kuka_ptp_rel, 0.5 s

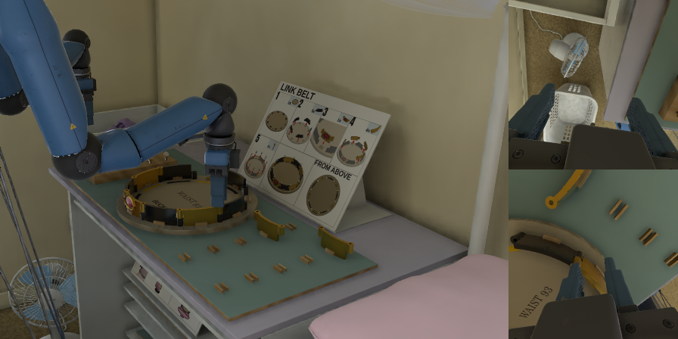R joints 1 8 101 0 -109 39, 478 -222 92, 0 0 -100, -65 -76 0, 30. L joints 37 12 101 0 -113 -37, 418 467 123, 0 0 -100, 0 -100 0, 94. Torso joints 698. Base. Camera -216 -1350 648, 54 77 -34, 82 -57 2

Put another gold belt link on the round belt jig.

R: PTP_REL {A1 4.25, A2 6.05, A3 -7.91, A4 -0.20, A5 1.88, A6 15.71}
